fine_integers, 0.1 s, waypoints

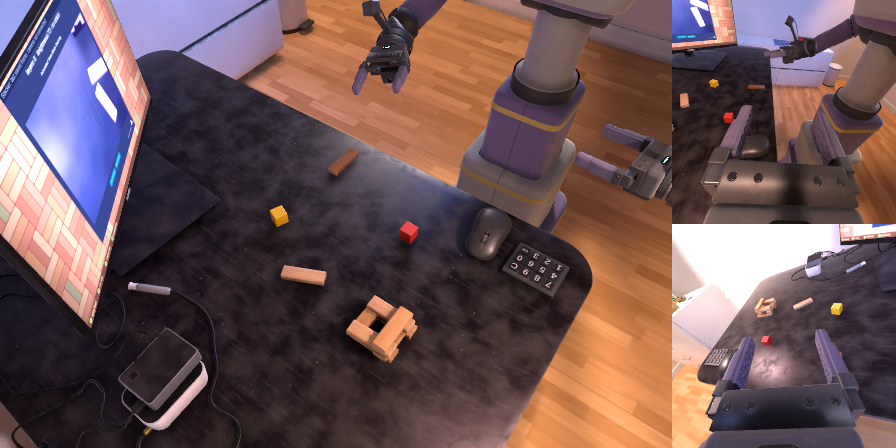R 244 -221 913, 94 31 -13, 27 -93 -27, 68. L 241 159 967, -12 -99 -7, -99 12 0, 68. Camera 861 208 1459, -46 -42 -78, -62 78 -5
24400,-22056,91305,-21049,-449,-17767,6800,24095,15921,96750,11643,-13207,10927,6800

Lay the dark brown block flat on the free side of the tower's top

29906,-22306,85574,-24424,499,-15739,6800,24075,15915,96720,11637,-13217,10935,6800
